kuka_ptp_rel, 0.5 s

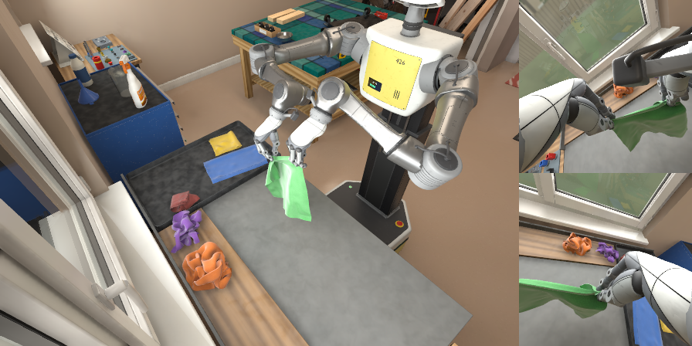R joints 79 42 -69 109 59 -91 111, 670 -45 322, -9 24 -97, 90 -41 -18, 0, tips 17 44 135, 26 56 136, 6 55 137, -11 51 131. L joints 69 40 -47 114 49 -103 71, 667 95 401, -1 0 -100, -100 0 1, 0, tips 17 -42 135, 27 -54 136, 7 -54 136, -11 -51 132. Torso joints 794. Base. Camera 1138 607 1061, -37 -59 -72, -81 59 -7

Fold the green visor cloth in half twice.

R: PTP_REL {A1 -0.01, A2 0.09, A3 0.03, A4 0.10, A5 0.03, A6 -0.03, A7 0.00}
R: GRIP(0.6)
L: PTP_REL {A1 0.11, A2 0.11, A3 -0.12, A4 0.03, A5 0.12, A6 0.09, A7 0.10}
